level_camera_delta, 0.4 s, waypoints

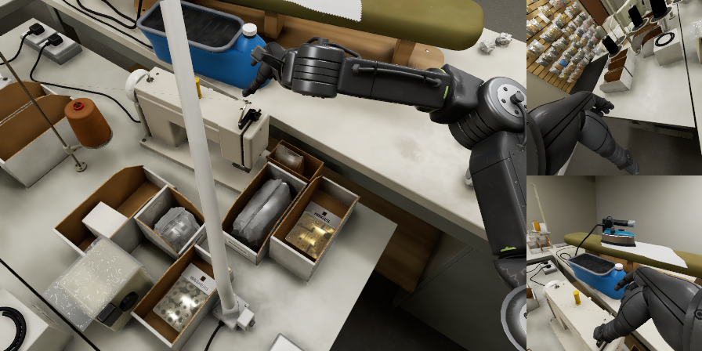R -15 480 536, -60 78 16, 17 -7 98, 45, tips 12 0 104, 12 78 105, 5 36 62, -8 34 55, -18 33 50. L -70 540 -183, 0 100 0, 98 0 18, 81, tips 13 10 103, 18 -89 104, 3 -89 105, -11 -90 102, -24 -88 86. Camera 835, 1 84 54, 100 -2 0

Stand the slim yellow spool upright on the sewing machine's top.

R530494468499500500515t500489499i500511499m500500500r500500499l501500500 L500500499500500500500
